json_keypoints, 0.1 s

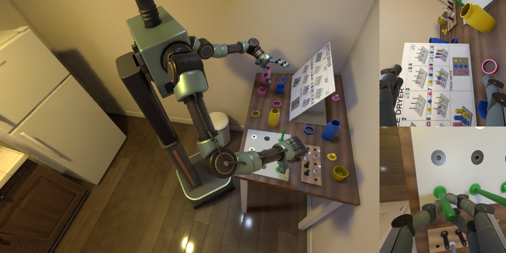R 347 -476 85, 6 16 -99, 65 75 16, 0, tips 0 -7 144, 12 12 146, -12 -1 143. L 639 -37 216, 16 -89 -44, -35 36 -87, 126, tips 0 75 145, 12 -74 147, -12 -74 147. Base. Camera -36 -755 994, 7 63 -77, 90 -37 -23
{"right": {"points": [339.1, -495.2, 203.0, 340.2, -483.5, 83.2, 353.1, -468.6, 86.4], "thumb": [0.0, -7.1, 143.7], "index": [11.5, 11.7, 146.3], "middle": [-11.5, -0.9, 142.9]}, "left": {"points": [619.7, 69.1, 267.9, 613.9, -10.6, 152.3, 664.4, -63.6, 278.8], "thumb": [0.0, 75.1, 145.4], "index": [11.5, -74.0, 146.6], "middle": [-11.5, -74.1, 146.5]}, "base": [0.0, 0.0, 0.000]}

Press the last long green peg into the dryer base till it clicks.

{"right": {"points": [338.8, -496.0, 195.7, 339.6, -484.5, 75.9, 352.6, -469.6, 79.1], "thumb": [0.0, 7.2, 136.5], "index": [11.5, -10.2, 135.7], "middle": [-11.5, -7.5, 139.4]}, "left": {"points": [620.4, 68.1, 267.7, 614.6, -11.5, 152.1, 665.1, -64.7, 278.4]}}
